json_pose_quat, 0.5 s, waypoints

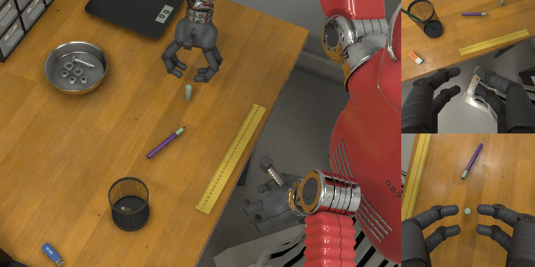R 322 -416 80, 24 33 -91, 82 -57 0, 26, tips 18 -21 131, 18 21 131, -18 20 131, -18 -21 130. L 318 -30 173, 19 -43 -88, -91 -40 0, 26, tips 18 21 147, 18 -21 147, -18 -21 147, -18 21 147. Camera 643 385 1257, -21 -47 -86, -94 34 4
{"right": {"position": [0.322, -0.416, 0.080], "rotation": [0.094, -0.867, -0.452, -0.186], "gripper": 0.026, "thumb": [0.018, -0.021, 0.131], "index": [0.018, 0.021, 0.131], "middle": [-0.018, 0.020, 0.131], "ring": [-0.018, -0.021, 0.130]}, "left": {"position": [0.318, -0.030, 0.173], "rotation": [0.133, 0.813, -0.529, 0.205], "gripper": 0.026, "thumb": [0.018, 0.021, 0.147], "index": [0.018, -0.021, 0.147], "middle": [-0.018, -0.021, 0.147], "ring": [-0.018, 0.021, 0.147]}}

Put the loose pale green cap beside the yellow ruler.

{"right": {"position": [0.337, -0.393, 0.019], "rotation": [0.096, -0.866, -0.455, -0.185], "middle": [-0.018, 0.021, 0.131], "ring": [-0.018, -0.021, 0.131]}, "left": {"thumb": [0.018, 0.020, 0.146], "index": [0.018, -0.021, 0.146]}}
